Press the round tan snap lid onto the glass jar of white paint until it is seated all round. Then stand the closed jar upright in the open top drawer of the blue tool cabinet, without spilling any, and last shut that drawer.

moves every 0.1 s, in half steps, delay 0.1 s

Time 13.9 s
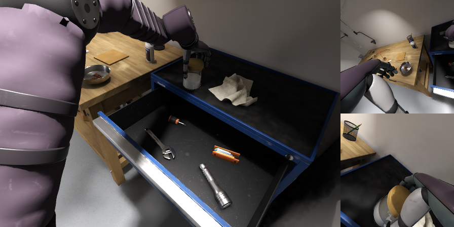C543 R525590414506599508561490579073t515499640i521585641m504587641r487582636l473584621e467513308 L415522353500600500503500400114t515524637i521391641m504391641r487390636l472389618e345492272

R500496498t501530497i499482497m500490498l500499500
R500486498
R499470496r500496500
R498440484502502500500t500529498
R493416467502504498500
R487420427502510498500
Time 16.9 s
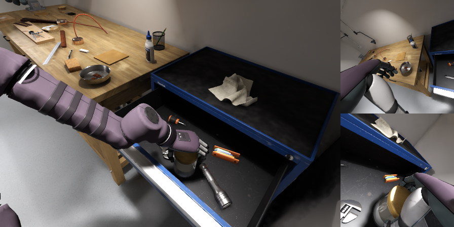C543 R516629336510599502596489524071t515499640i521585641m504586641r487581636l473583621e413525308 L415522353500600500503500400114t515524637i521391641m504391641r487390636l472389618e345492272

R500498498
hold
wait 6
R500504498
R500514498
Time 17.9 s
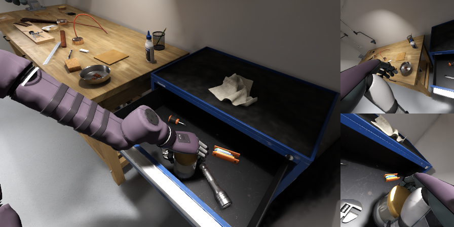C543 R516631336510599502597489524071t515499640i521585641m504586641r487581636l473583621e413525309 L415522353500600500503500400114t515524637i521391641m504391641r487390636l472389618e345492272

R500524498e493532519
R500528498
R500524498
R500520498
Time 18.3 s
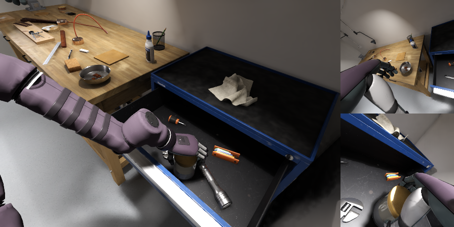C543 R516635336510599502597489524071t515499640i521585641m504586641r487581636l473583621e412529311 L415522353500600500503500400114t515524637i521391641m504391641r487390636l472389618e345492272

R500514498
R500512498
hold
R498504498
